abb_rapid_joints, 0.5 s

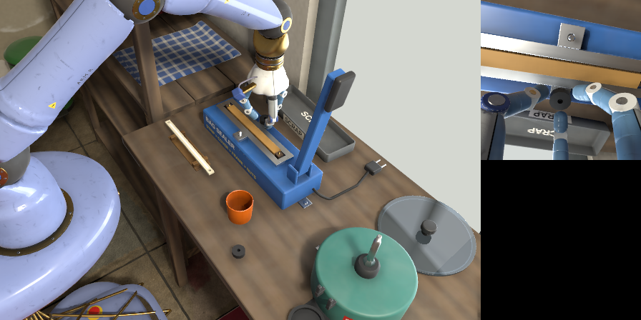R joints 13 45 19 82 -15 56 -60, 601 -2 891, -1 2 -100, 35 94 2, 33, tips 0 -25 146, 21 12 146, -21 12 146. Torso joints 519. Base. Camera 112 -604 1562, 39 56 -73, 82 -57 0
MoveAbsJ [13.2,44.5,19.4,82.3,-14.9,56.1,-60.0], vmax, fine, tool0;
g_MoveTo 33.2;
Set_thumb [0.0,-24.7,146.3];
Set_index [21.1,12.4,146.4];
Set_middle [-21.5,12.1,146.3];
Set_torso [518.9];
Set_base [0.0,0.0,0.0];

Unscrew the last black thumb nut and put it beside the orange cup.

MoveAbsJ [3.7,43.2,4.6,81.9,-2.4,55.5,-0.4], vmax, fine, tool0;
g_MoveTo 33.5;
Set_thumb [0.0,-24.3,146.2];
Set_index [21.1,12.5,146.2];
Set_middle [-21.2,11.9,146.2];
Set_base [0.1,-0.1,0.0];
